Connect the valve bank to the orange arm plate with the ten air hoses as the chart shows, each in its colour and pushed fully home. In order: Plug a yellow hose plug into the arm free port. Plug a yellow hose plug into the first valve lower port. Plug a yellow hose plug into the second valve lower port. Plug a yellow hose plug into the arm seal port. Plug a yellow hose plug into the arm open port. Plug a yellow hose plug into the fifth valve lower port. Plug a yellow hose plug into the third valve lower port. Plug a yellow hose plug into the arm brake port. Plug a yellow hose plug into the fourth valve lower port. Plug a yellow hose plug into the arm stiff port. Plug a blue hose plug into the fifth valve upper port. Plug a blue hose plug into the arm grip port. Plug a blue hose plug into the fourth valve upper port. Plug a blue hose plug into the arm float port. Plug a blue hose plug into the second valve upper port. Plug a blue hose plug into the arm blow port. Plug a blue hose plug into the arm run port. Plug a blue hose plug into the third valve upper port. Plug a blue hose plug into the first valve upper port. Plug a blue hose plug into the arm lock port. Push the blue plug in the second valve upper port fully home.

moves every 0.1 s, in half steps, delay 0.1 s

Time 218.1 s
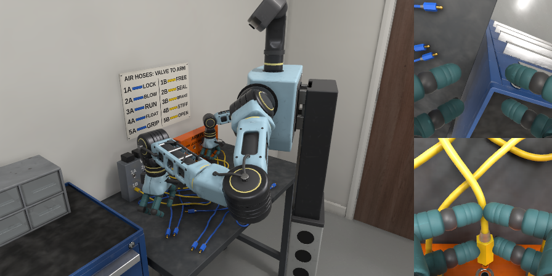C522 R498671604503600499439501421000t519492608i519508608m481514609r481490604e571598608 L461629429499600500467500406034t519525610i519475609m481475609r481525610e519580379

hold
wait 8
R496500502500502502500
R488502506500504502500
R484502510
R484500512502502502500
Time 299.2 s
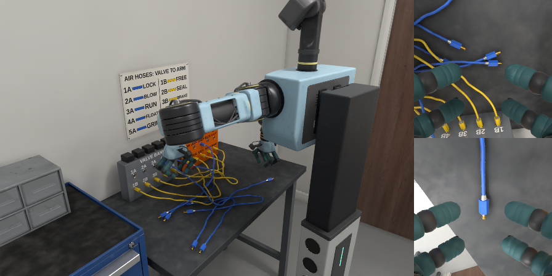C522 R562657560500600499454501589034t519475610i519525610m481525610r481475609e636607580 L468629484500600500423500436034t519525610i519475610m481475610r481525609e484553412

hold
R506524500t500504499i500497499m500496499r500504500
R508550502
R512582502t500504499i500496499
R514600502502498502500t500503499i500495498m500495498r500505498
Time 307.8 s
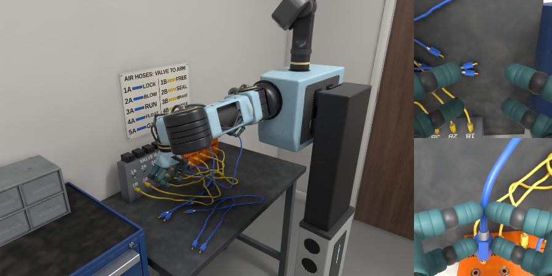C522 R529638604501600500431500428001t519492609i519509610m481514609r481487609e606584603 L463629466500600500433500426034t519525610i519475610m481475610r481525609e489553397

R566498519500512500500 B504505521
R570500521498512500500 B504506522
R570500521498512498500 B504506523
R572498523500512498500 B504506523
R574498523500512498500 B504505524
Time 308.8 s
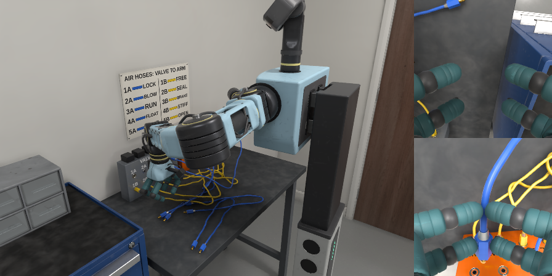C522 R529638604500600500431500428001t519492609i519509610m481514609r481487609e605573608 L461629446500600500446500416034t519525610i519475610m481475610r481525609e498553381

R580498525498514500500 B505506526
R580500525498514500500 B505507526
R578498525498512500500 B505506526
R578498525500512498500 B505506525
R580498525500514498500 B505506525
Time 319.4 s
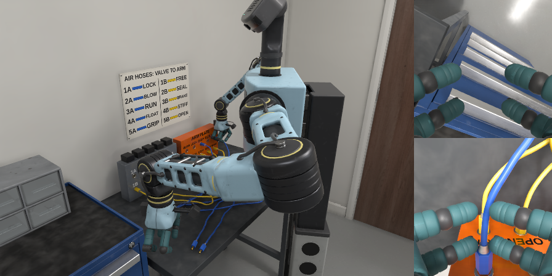C522 R514655627501600500437500422006t519490609i519512610m481513610r481488610e563548603 L470629394500600500485500401034t519525610i519475610m481475610r481525609e530553350

Rt500505500i500495499m500501499r500499499
Rt500505500i500494499
Rt500505500i500494500
Rt500506500i500499499
Rt500503497i500495496m500496498r500504498
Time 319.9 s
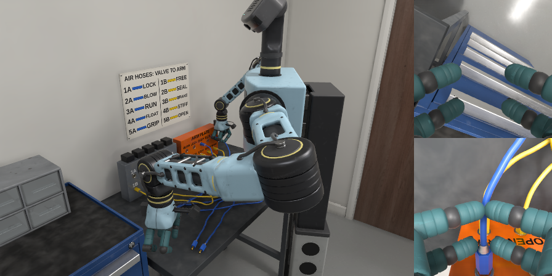C522 R514655627501600500437500422000t519495611i519509612m481514609r481487609e563548603 L470629394500600500485500401034t519525610i519475610m481475610r481525609e530553350

R498498504t500506494i500489491m500490495r500510495
R492498506t500506493i500487490m500490494r500511494
R486498510500500502500t500507494i500487491m500491494
R480500514t500508493i500486489m500490493r500510493
R480500514t500509492i500484487m500488491r500512491
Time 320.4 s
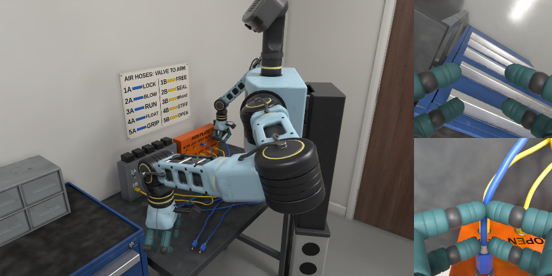C522 R513655627501600499437500423000t519495610i519509611m481511608r481491608e563549603 L471629394499600500485500401034t519525610i519475610m481475610r481525609e530553350

Rt500510491i500483485m500487490r500513489
R492502506t500511490i500481483m500485488r500515488
R496500504t500512488i500480481m500484486r500516486
Rt500512489i500480482m500484487
R496500502
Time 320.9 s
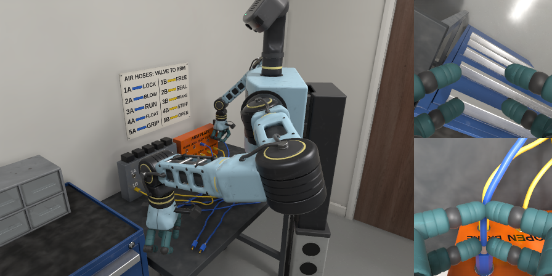C522 R513655628500600500437500422000t519495610i519508610m481510608r481491608e563549603 L471629394500600500485500401034t519525610i519475610m481475610r481525609e530553350

hold
Rm500485487
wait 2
Rt500510490i500483484m500487489r500513488
R494502504t500498496i500495493m500497496r500502496
Rt500486499i500511498m500510500r500489500
R496500504t500483501i500517500m500515502r500484502
R498488502t500483502i500519502m500516503r500483503
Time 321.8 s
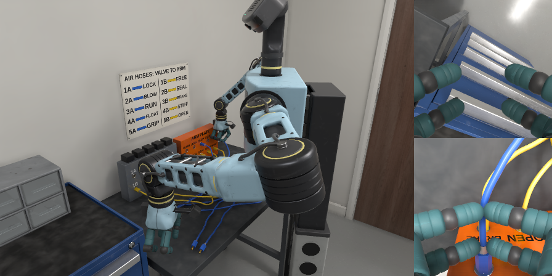C522 R512655628500600500437500423008t519487608i519512608m481514607r481487607e563549603 L471629394500600500485500401034t519525610i519475610m481475610r481525609e530553350

R506476496500500498500t500491501i500511501m500511502r500489502
R518452484i500504500m500504500r500496500
R526436468500496500500
R517436444500490500500r500501500
R501450422500484500500m500500501
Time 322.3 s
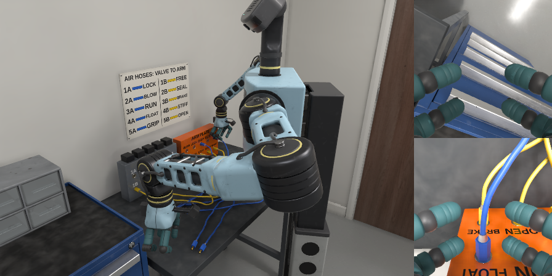C522 R514648626501600500438501422034t519475610i519525610m481525609r481475609e567542601 L470629394500600500485500401034t519525610i519475610m481475610r481525609e530553350

R477470398498476498500m500500501
R456486385498468498500
R442496375498464500500
R438500371498462500500
R436504369498462500500
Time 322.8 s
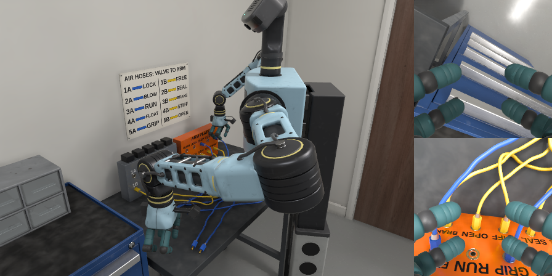C522 R508643605502600500453501412034t519475610i519525609m481525610r481475610e566541601 L470629394500600500485500401034t519525610i519475610m481475610r481525609e530553350

R436506369498462500500m500500499
R434504369498462500500
R436502371500462502500
R436502371500462502500
R438502369500462502500
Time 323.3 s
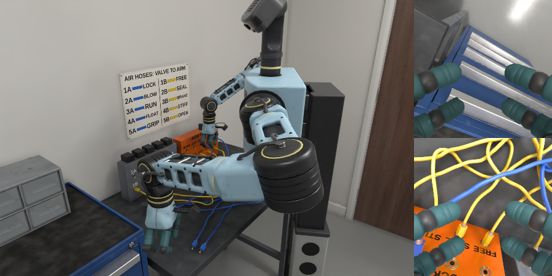C522 R495644579502600500478501402034t519475610i519525609m481525609r481475610e556556604 L470629394500600500485500401034t519525610i519475610m481475610r481525609e530553350

R438500369498462502500e414604489
R438500369500462502500e406602479
R436500369500462502500
R436502369500462500500
R436502369500462500500
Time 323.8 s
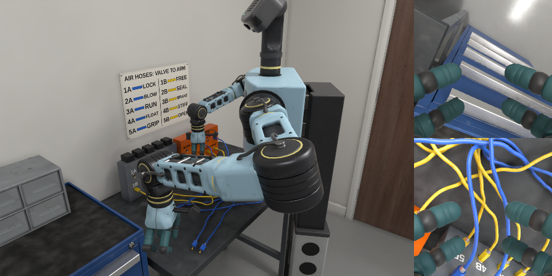C522 R482645553501600501504501400034t519475610i519525609m481525609r481475610e537577600 L470629394500600500485500401034t519525610i519475610m481475610r481525609e530553350

R436502367500462500500
R438500367500462502500
R438500367498462502500
R438500369498462502500
R438500371498462502500
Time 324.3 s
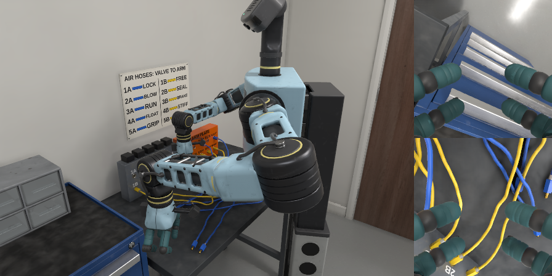C522 R469645527502600501530500405034t519475610i519525609m481525609r481475610e515591584 L470629394500600500485500401034t519525610i519475610m481475610r481525609e530553350

R438500375500462502500
R442500381500466502500
R453500403500472502500
R467500428498480502500
R481500460498488502500
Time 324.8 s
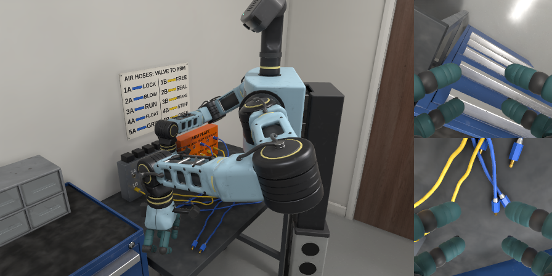C522 R457645502502600502553501415034t519475610i519525609m481525609r481475610e500593564 L470629393500600500485500401034t519525610i519475610m481475610r481525609e530553350

R494500482
hold
hold
hold
hold
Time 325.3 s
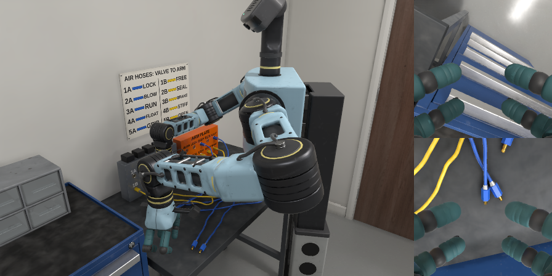C522 R456646499501600501555500416034t519475610i519525609m481525609r481475610e499593562 L470629394500600500485500401034t519525610i519475610m481475610r481525609e530553350

hold
hold
R502500504
R502500506
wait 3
R500522498502498498500t500504500i500495500m500495500r500504500
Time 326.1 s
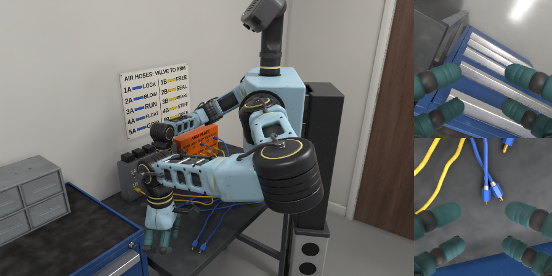C522 R456646500501600501555500416034t519475610i519525609m481525609r481475610e499593563 L470629394500600500485500401034t519525610i519475610m481475610r481525609e530553350

R494546494504498494500
R488580488506498490500t500504500m500495500r500506500
R484604486508500488500t500502499i500498499m500498499r500503499
R488618486508500488500t500506496i500492495m500492495r500508495
R496620490508500488500t500503498i500496498m500497498r500503498
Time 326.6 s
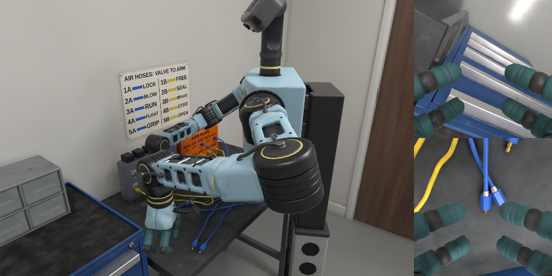C522 R453661498509599505555500417022t519481608i519519608m481519608r481482608e498596554 L470629394500600500485500401034t519525610i519475610m481475610r481525609e530553350

R500602496506500492500t500505497i500492496m500492496r500508496
R504582502506500496500t500500501i500499501m500500501r500501501
R502558504t500499503i500502503m500503503r500497503
R502540504502500500500t500498502i500504503r500495503
R502522502t500499501m500503502
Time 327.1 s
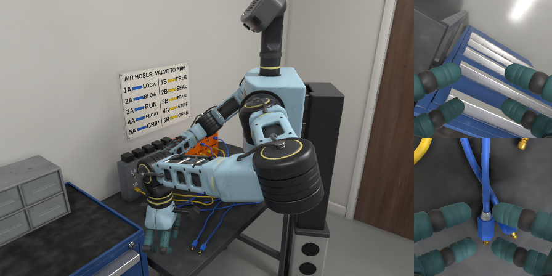C522 R453677497513599509555500417018t519482609i519516608m481517608r481484609e498600544 L470629394500600500485500401034t519525610i519475610m481475610r481525609e530553350

hold
R502504502
hold
hold
hold
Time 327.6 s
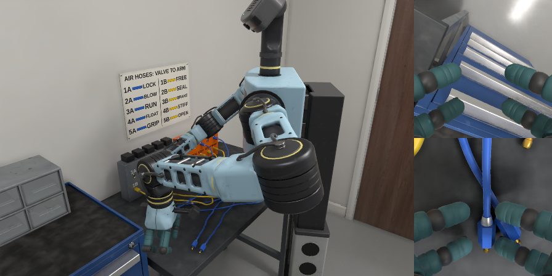C522 R453679497513599509555500417019t519482609i519518609m481518609r481482609e498600544 L470629394500600500485500401034t519525610i519475610m481475610r481525609e530553350

R502500498t500495500i500505500m500506500r500495500
R504502496498500500500
R506506494i500505500m500507501
R510510496i500504500
R512508502
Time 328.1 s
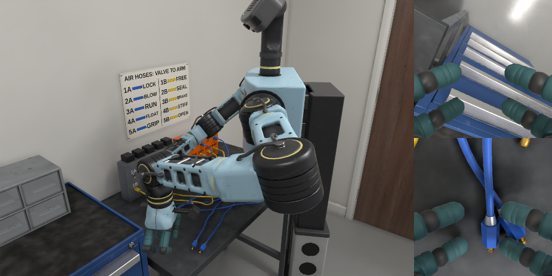C522 R454679496513599508555500417029t519477609i519523608m481523609r481477609e499601543 L470629394500600500485500401034t519525610i519475610m481475610r481525609e530553350

R514506508i500502501
R516504514
R516502516m500501501
Ri500500501m500500501
Ri500499500
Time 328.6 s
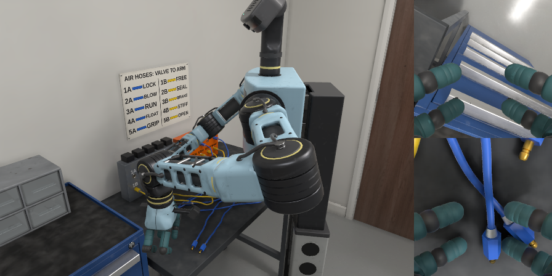C522 R456680498513599508555500417031t519477609i519525609m481525609r481477609e500601546 L470629394500600500485500401034t519525610i519475610m481475610r481525609e530553350

Ri500498500m500499500
Rm500499500
Rm500498500
hold
R504500502500498502500t500505500i500495500m500495500r500505500
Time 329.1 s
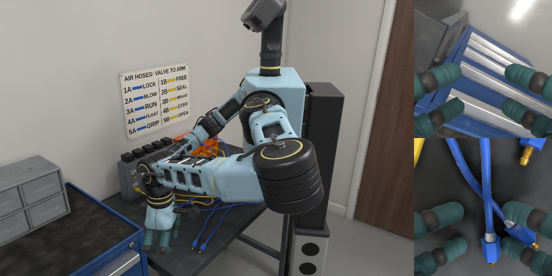C522 R456680498513599508555500417030t519477609i519523609m481523609r481477609e500602546 L470629394500600500485500401034t519525610i519475610m481475610r481525609e530553350

R504500498500496502500m500495500
R506500496500494502500t500505500i500495500m500495500r500505500
R506500496502492500500t500505500i500494500m500495500r500505500
R506500498502492500500t500505500i500494499m500495500r500505500
R504500500t500505500i500494499m500495500r500505500
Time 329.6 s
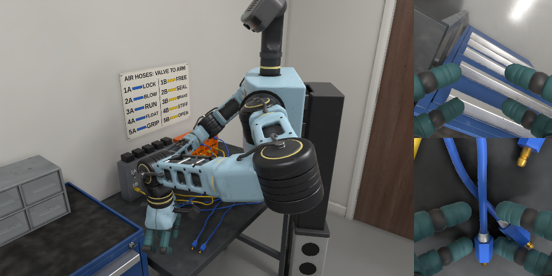C522 R457680497512599509558500419015t519485609i519516610m481515609r481484609e500602546 L470629394500600500485500401034t519525610i519475610m481475610r481525609e530553350

Rt500505500i500494499m500500501r500501500
Rt500505500r500500499
Rt500505500i500495500m500501500r500500499
Rt500505500i500495500
Rt500505500i500495500
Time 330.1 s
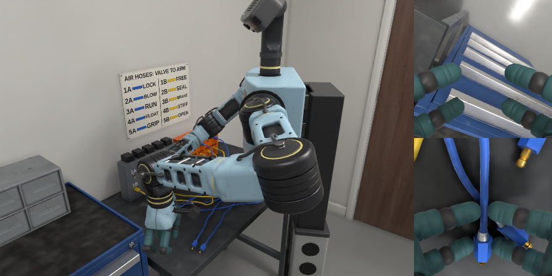C522 R457680497512599510559501420003t519492610i519511610m481515609r481484609e500602546 L470629394500600500485500401034t519525610i519475610m481475610r481525609e530553350

Rt500502499i500499499
R502496502t500505495i500491493m500492496r500508495
R502490500498500502500t500510491i500485487m500486490r500515490e494494508
R502478500t500513488i500481482m500482485r500518485
R502464500496500504500i500481484m500484487r500516487
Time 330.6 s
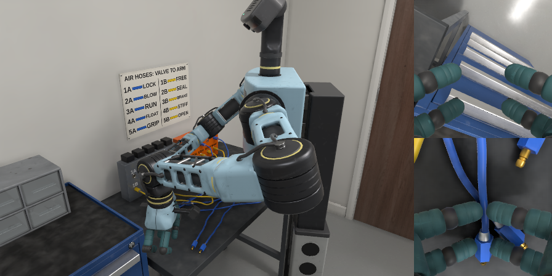C522 R457679497511599509559501420001t519493609i519510609m481511606r481490606e499601547 L470629394500600500485500401034t519525610i519475610m481475610r481525609e530553350

R502448500496500506500t500512490i500482485m500486489r500513490
R502436500494500508500t500510493i500485489m500489493r500510494
R504436500494500508500t500510492i500485488m500489492r500510493
R502446502t500511490i500483486m500487490r500512490
R502462502t500513489i500482484m500485488r500514488
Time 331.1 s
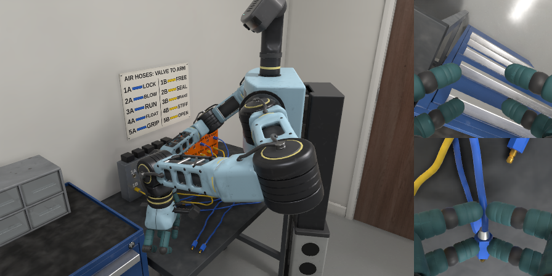C522 R457667497506600506559501420001t519492609i519510609m481511607r481489607e499599554 L470629394500600500485500401034t519525610i519475610m481475610r481525609e530553350

hold
R502490500
Rt500511490i500483486m500487490r500513490
Rt500509493i500487490m500491494r500509494
R502498502t500507496i500490494m500494497r500505497
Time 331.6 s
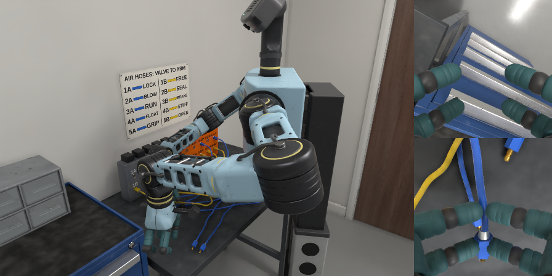C522 R457666497506600506559501420001t519492609i519510609m481511607r481489607e499598555 L470629394500600500485500401034t519525610i519475610m481475610r481525609e530553350

Rt500507495
Ri500490493
Rt500506495i500491494m500495497r500504497
Rt500504497i500494496m500498499r500501499
hold
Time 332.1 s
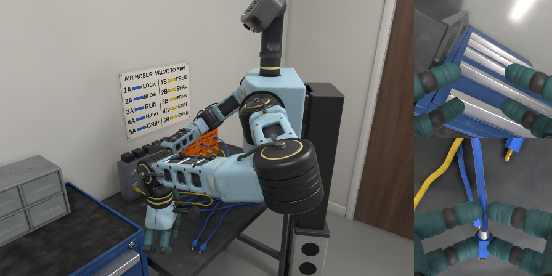C522 R457665497507600506559501420002t519492610i519510610m481511608r481488608e499598555 L470629394500600500485500401034t519525610i519475610m481475610r481525609e530553350

hold
hold
hold
R500488506498510502500
R496474512496520502500
R492452522496540504500
